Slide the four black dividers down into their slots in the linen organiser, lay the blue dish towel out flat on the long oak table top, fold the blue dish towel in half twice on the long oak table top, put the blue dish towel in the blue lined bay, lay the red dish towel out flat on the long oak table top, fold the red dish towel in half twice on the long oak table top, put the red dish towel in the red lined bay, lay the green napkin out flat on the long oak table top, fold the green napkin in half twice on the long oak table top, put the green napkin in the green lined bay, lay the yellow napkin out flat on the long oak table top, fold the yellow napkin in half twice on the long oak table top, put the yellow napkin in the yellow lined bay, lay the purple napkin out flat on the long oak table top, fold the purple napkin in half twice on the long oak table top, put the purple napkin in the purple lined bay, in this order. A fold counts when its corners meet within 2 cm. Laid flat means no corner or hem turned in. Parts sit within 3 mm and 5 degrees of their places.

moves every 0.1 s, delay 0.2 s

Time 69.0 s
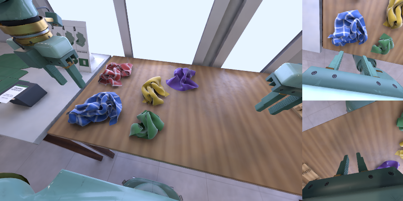C552 R584563289500600500405500531024e632513235 L442556308499600500598501479056e388485263 E512552

L516541494
L516541494e514507530
L515540494e512514532
L514538494501499499500e510520533
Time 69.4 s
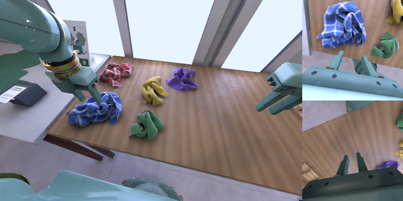C552 R584563289500600500405500531024e632513235 L449574305499600499598501479056e393487274 E512552

L513535495e509523531
L510527496e506522523
L506518497e503515514
L503508499e501507506
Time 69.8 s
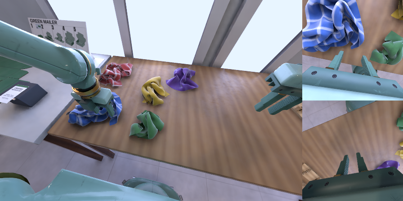C552 R584563289500600500405500531024e632513235 L455592303499600500598501480056e399495289 E512552

hold
hold
hold
L499503500500500500492
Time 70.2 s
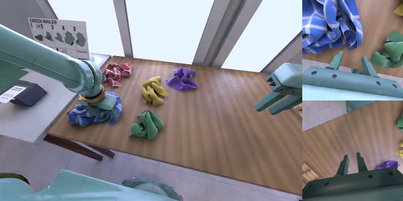C552 R584563289500600500405500531024e632513235 L457596302500600500598500480056e400498292 E512552

L499508500
L499514501e498514508
L499519502e496522510
L499522502e498521511
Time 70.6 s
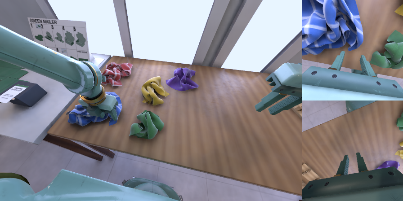C552 R584563289500600500405500531024e632513235 L457598302500600500598500480048e400499293 E512552

L499521502e502516510
L499516500e503511508
L499512499e502508505
L500509499e502506504
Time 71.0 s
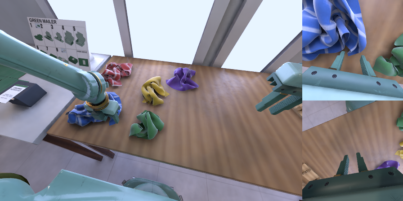C552 R584562289500600500405500531024e632513234 L456607303500600500598500480048e400507298 E512552

L500508500
L501504500
L500503499
hold
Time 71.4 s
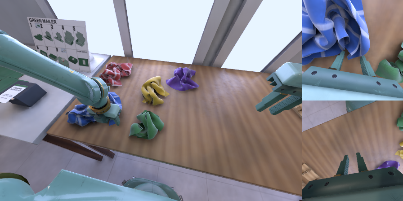C552 R584562289500600500405500531024e632513234 L456611303500600500598500480048e401510300 E512552

hold
hold
L500501500500500499460
L500501500499500499460
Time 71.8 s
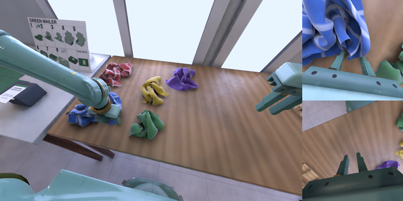C552 R584562289500600500405500531024e632513234 L456612303499600500598501480048e401510300 E512552

L500501499499500500490
L500502499500500500495
hold
hold
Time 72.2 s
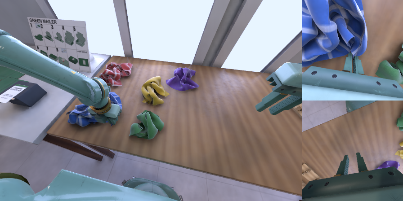C552 R584562289500600500405500531024e632513234 L456612303499600500598501480006e401510300 E512552

hold
hold
hold
hold
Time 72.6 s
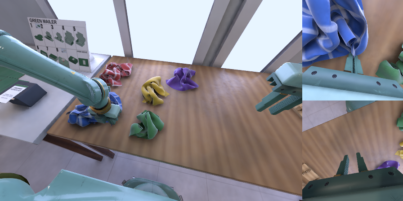C552 R584562289500600500405500531024e632513234 L456612303499600501598501480003e401510300 E512552

hold
L500497500
L499491500
L498481501
L497472502
L496469503e488485483
L497469504
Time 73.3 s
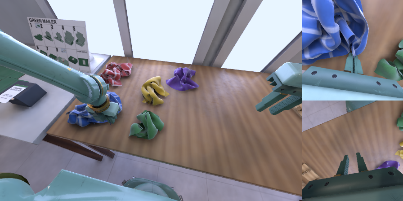C552 R584562289500600500405500531024e632513234 L456608304500600500598500480003e400507298 E512552

L497468504
L498467504
L498467504
L497467506500501500500e493490484
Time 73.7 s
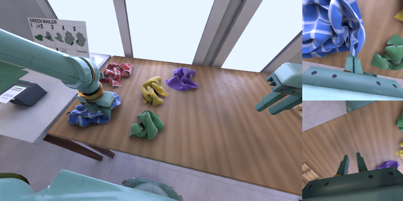C552 R584563289500600500405500531024e632513234 L455594306500600501598500480003e395501290 E512552

L496465509499507500500e492493486
L496462512499514500500e494493488
L497460513500516501500e497493489
L497461513500516501500
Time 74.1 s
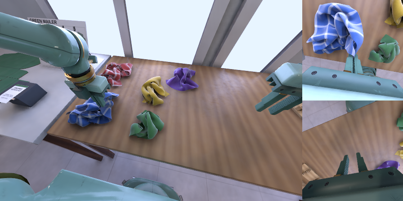C552 R584563289500600500405500531024e632513234 L453579309500600500597500476003e392496283 E512552

L497460512500517501500
L496459512500517500500
L496459512500517500500
L495460513500517501500
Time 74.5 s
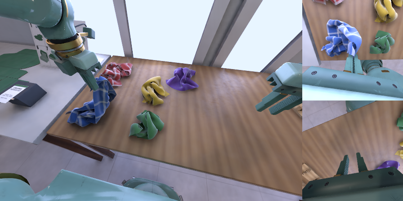C552 R584562289500600500405500531024e632513234 L452561314500600500588500453003e391492278 E512552

L496461513500516501500e505493499
L497467510500514500500e501504507
L498482506500508500500e498508509
Le499505505
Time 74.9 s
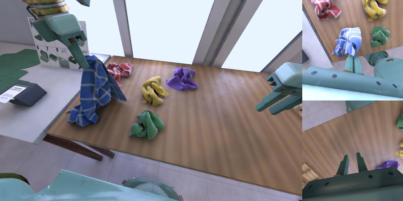C552 R584563289500600500405500531024e632513234 L450544320500600500574500432003e392489276 E512552

hold
L500500499
hold
hold
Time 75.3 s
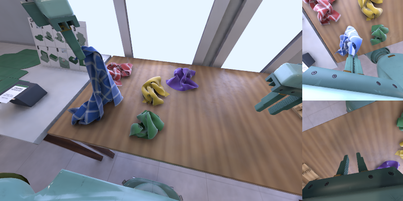C552 R584563289500600500405500531024e632513235 L450540321500600500569500427003e392491278 E512552

R500496499 L500497499e502493496
R500492499e500496499 L500492498501500500500e504483491
R500488498e499492499 L500487497e505478490
R500485498e499488498 L499484498e505476491
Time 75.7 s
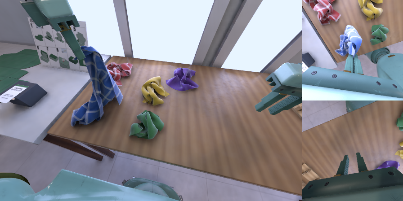C552 R584562289500600500405500531024e632513234 L450539321500600500569500427003e392490277 E512552

R499481499501500500500e498484498 L499481499e505474492
R499477500e497480497 L500477499e506472492
R500474499e496478498 L500474499e507472492
R500474499e496478498 L500474499e504476495
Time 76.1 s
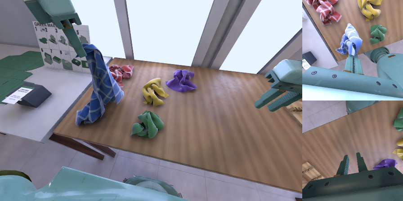C552 R585562292500600501405500531024e632514237 L450539324500600501569500427003e395486276 E512552

R500476499e497478498 L500476500e503477496
R500477499e497477497 L499477500501500500500e503477496
R500479500e497478497 L499479499e504475494
R500480500e497479498 L500480499e505476495
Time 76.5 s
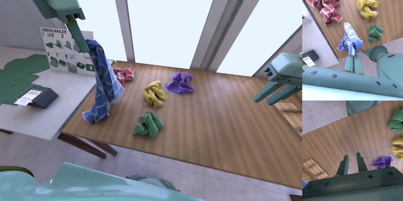C552 R586561296500600501405500531024e631514240 L451538328500600501569501427003e398484279 E512552

R500479500e497480498 L500479500e502480498
R500480500e497480498 L500480500e503479498
R500479499e497479498 L500479500e503479498
R500479499e497479498 L500479499e503479498
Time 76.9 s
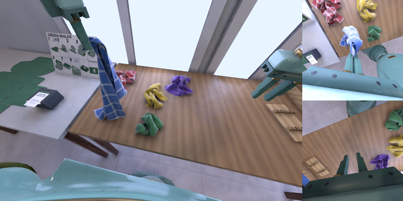C552 R587561300500600501405500531024e631514243 L452538332500600501569501427003e400484281 E512552

R500481500e497479498 L500480499e503478497
R500480500e497479498 L500479500e502480498
R500479500e497479498 L500479500e502481499
R500480499e497480499 L500480499e502480499
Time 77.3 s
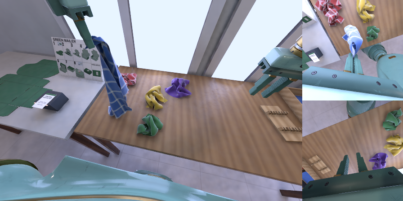C552 R587561304500600501405500531024e630514245 L453538336500600501569501427003e403483283 E512552

R500479499e497479499 L500479500e502479499
R500478499e497478499 L500478500e502479499
R500478500500500500500e497478499 L500478500e502480499
R500480500e497479499 L500480500e502480499
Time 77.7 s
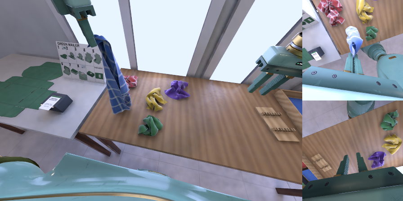C552 R588562307500600501405500531024e630514248 L453538339500600501569501428003e404484285 E512552

R500481500e498479499 L500480500e502479499
R500479500e498478499 L499478499e502479499
R499479499e498479499 L500479499e502479499
R499479499e498480499 L500480500e503479499
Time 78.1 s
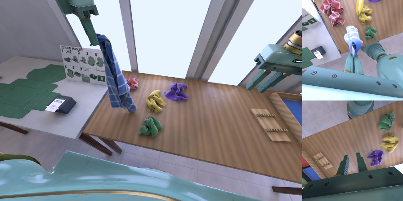C552 R589562310500600501405500531024e629514249 L454539342500600501569501427003e405484287 E512552

R500479500e498480499 L500480500e502480500
R501479500e498479499 L500479500e501481500
R500480500e498479499 L500480500e502481500
R500482499e498481500 L500481499499501500500e502481500
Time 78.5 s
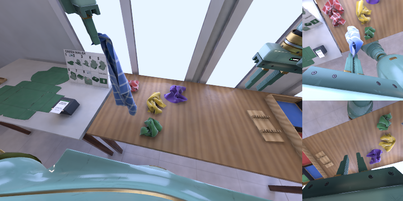C552 R589562312500600501405500531024e629514251 L455539344500600501569501427003e407484289 E512552

R500483499e499482500 L500482499e501481501
R500485500e499482500 L500484500500500500500e500481501
R500488500500500500500e499486501 L499489500e500486501
R500492500e499492501 L499493500e500492500
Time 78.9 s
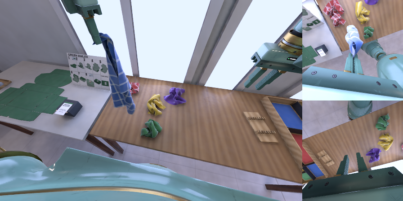C552 R589563313500600501405500531024e629514252 L455540345500600500568500427003e408484290 E512552

L500496500e500498500
R500498500500500500500
hold
hold
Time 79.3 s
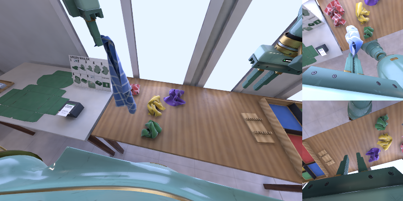C552 R590564314500600500405500531024e629515253 L455541346500600500569501427003e408485291 E512552

L500499499
hold
hold
hold
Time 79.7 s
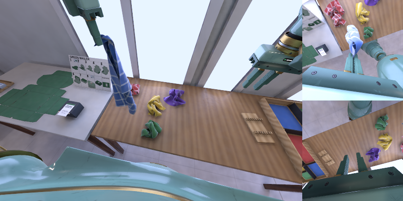C552 R590564314500600500405500531024e629515253 L455541346500600500569501427003e408485291 E512552

hold
hold
hold
hold
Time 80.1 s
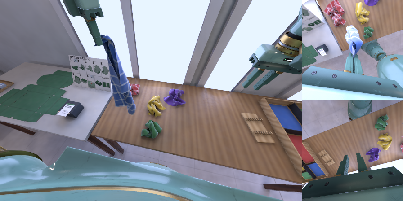C552 R590564314500600500405500531024e629515253 L455541346500600500569501427003e408485291 E512552

hold
hold
hold
hold
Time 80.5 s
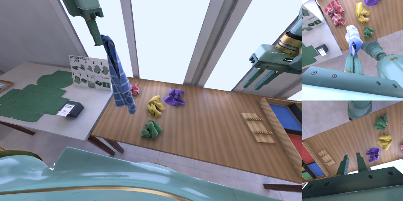C552 R590564314500600500405500531024e629515253 L455541346500600500569501427003e408485291 E512552

hold
R499502499499502501540
R497504499498505502540 L501498500501500499500e496504502
R495508499497509503531 L503496500502500498500e493506502
R492512499496512505500 L503495500503500497500e492506500
R491514498495515506500 L504495500503500496500e491506499
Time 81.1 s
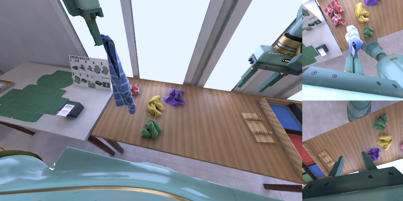C552 R589565314499600499406499534064e628516254 L455541346500600501569501427003e407486292 E512552

R491514497495516506500 L505495499503500496500e492506499
R492515498495515506500 L504495499504501496500e492506499
R492515498495515506500 L504495500504501496500e492506499
R491514498495515506500 L504494500503500496500e494504499
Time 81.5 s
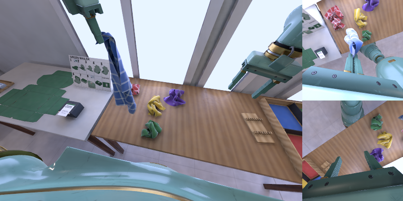C552 R585571314490599493416495553070e629520255 L457539346505600505569500428003e404488291 E512552

R490514498495516506500 L504494499503500497500e495503498
R491515499496516506500 L504495500504500497500
R491515499495515506500 L504495500504500496500
R491515499495515506500 L504495499503500496500
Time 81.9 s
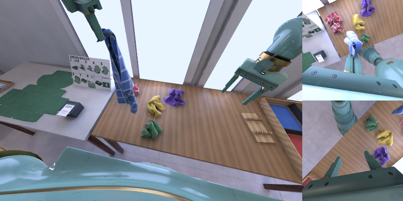C552 R582577313479597489431493572070e630525256 L459536346511599511569500427003e401490291 E512552

R490515499495515506500 L504495500503500496500
R491514499495515507500 L505495500503500496500
R492514499496516506500 L505495500504500496500
R491514499496516506500 L504496500504500496500
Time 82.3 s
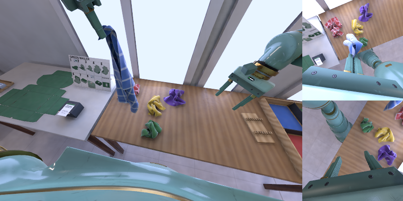C552 R577584313468594487450494586070e630531256 L461535347516597516569500427003e399491290 E512552

R490513500495515506500 L504496499503500496500
R491514500495515506500 L504496500503500497500
R490514499497515507500 L505496500504500497500
R489515498500515508500 L510495498504501496500
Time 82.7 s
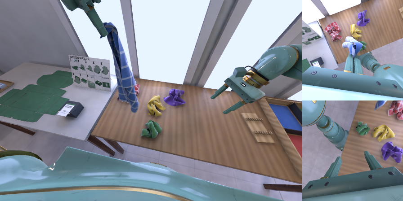C552 R573590313457590490472498596070e631537255 L463533347522595521569500428003e396492289 E512552

R488514497503514509500 L514494497504501496500
R488514497504514510500 L515496497503500496500
R488514498504514510500 L516498497503500496500
R488513497504514510500 L517498496503500496500
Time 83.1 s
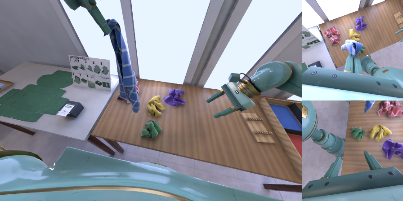C552 R568597312445584499495497600070e634543249 L467531347527593526569500427003e396492288 E512552

R488512497504514510500 L517498496504500496500
R489513497504514510500 L517498496504500496500
R489513497505514510500 L516499497504501497500
R489512498505514510500 L516499498503501497500e503500504
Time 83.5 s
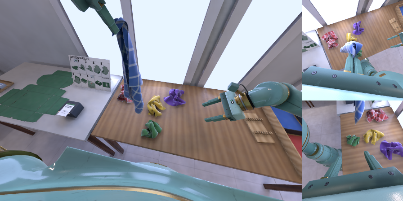C552 R563603311435574517517493598070e636549241 L474530345532590530569500428003e397491288 E512552

R490512497504514509500 L516498497503500496500e503501504
R490512497504514509500 L516497497504500496500
R490513497504514509500 L515498496504500496500
R491513496504514509500 L516497496503500496500
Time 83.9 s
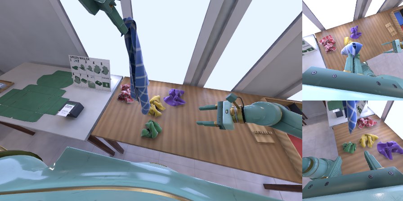C552 R558609311431563535539491592070e637553234 L481530344536587535569500427003e399490289 E512552

R491513496504514510500 L517497496503500496500
R490511497504513510500 L516498497503500496500
R490509497504511509500 L515499497503501497500
R492509497503511508500 L514499497503501497500
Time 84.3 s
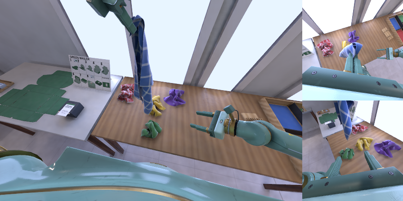C552 R555615309432551553558493581070e636558230 L489529343541583539569500428003e401489290 E512552

R493510497503512508500 L514499497503500497500
R495511497503512507500 L512499497503500497500
R498509498502509505500 L509499498502500498500
R500505499501506503500 L505499499501500499500
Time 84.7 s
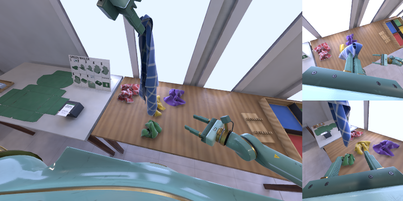C552 R550619308436539566571498570070e630575219 L495529342545579542569500427003e404487290 E512552

L502499500501500499500
hold
hold
hold
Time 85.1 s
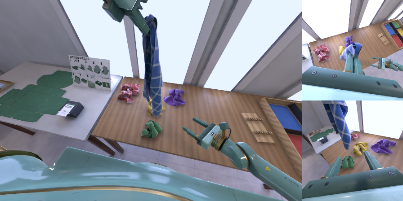C552 R550621308441535573578500563070e624583211 L498529341546577544569500428003e405486290 E512552

hold
hold
B500498500
B500493500
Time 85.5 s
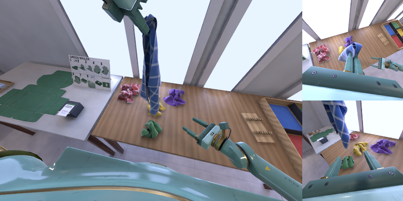C552 R550621308441535573578500563070e624583211 L498529341546577544569500428003e405486290 E512552

B500486500
R502500499 B500479500
B500473500
B500467500
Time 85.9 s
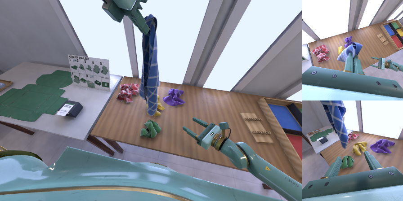C552 R550621308441535573578500563070e625583210 L498529341547577544569500427003e406486290 E512552

B500461500
B500457500
B500454500
B500451500
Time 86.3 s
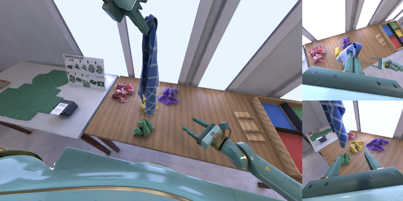C552 R550621308441535573578500563070e624583210 L498529341547577544569500428003e405486290 E512552

B500450501
B500449501
B500449500
B500450500
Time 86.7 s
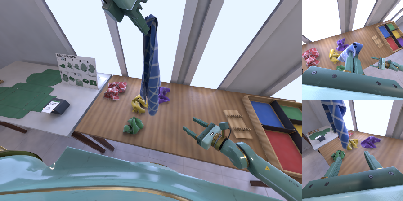C552 R550621308441535573578500563070e624583211 L498529341546577544569500428003e405486290 E512552

B500453500
B500456500
B500460500
B500464500
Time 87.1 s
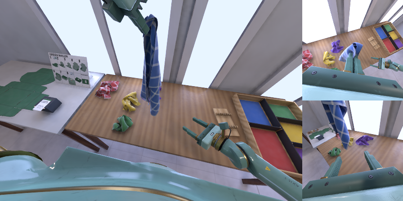C552 R550621308441535573578500563070e623583211 L498529341546577544569500428003e404486290 E512552

B501470500
B501476500
B500482500
B500489500
